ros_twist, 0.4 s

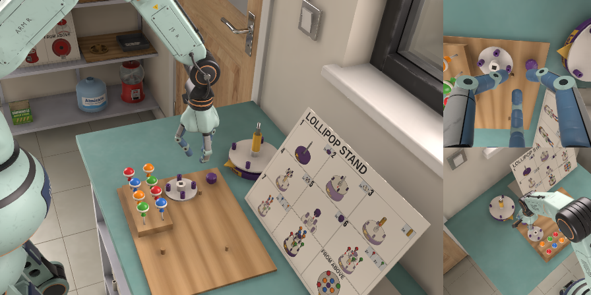R 487 -45 114, 1 0 -100, 89 -45 1, 31, tips 0 -24 146, 21 12 147, -20 12 147. Base. Camera 114 -968 911, 34 71 -61, 92 -38 6

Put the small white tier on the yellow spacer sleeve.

twist: {linear: {x: -0.102, y: -0.018, z: -0.083}, angular: {x: 0.01, y: 0.00, z: 0.02}}
gripper: {position: 0.032}
thumb: {thumb_x: 0.000, thumb_y: 0.000, thumb_z: 0.000}
index: {index_x: 0.000, index_y: 0.000, index_z: 0.000}
middle: {middle_x: 0.000, middle_y: 0.000, middle_z: 0.000}
cmd_vel: {linear: {x: 0.000, y: 0.000}, angular: {z: 0.000}}
